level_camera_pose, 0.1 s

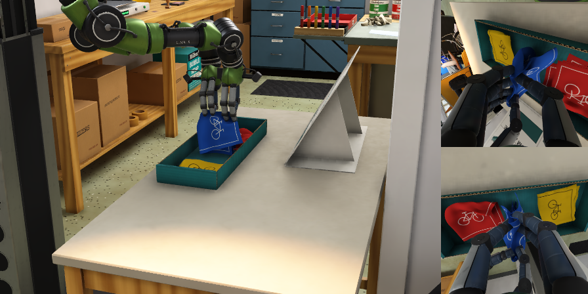R 24 501 1678, -5 99 -15, -33 -16 -93, 0, tips 0 -6 147, 12 5 148, -12 8 148. L -38 499 1704, -5 74 -67, 24 66 71, 0, tips 0 8 143, 12 -8 145, -12 -8 145. Base. Camera 621, 0 34 94, 100 1 0
R506625669495599485467484407000t500500500i500500500m500500500 L491625676495574433524566571000t500500500i500500500m500500500 B500500500

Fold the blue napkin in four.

R506620669496599488467487406000t500512494i500490495m500491496 L490619675495576436525563573000t500495498i500504499m500505498
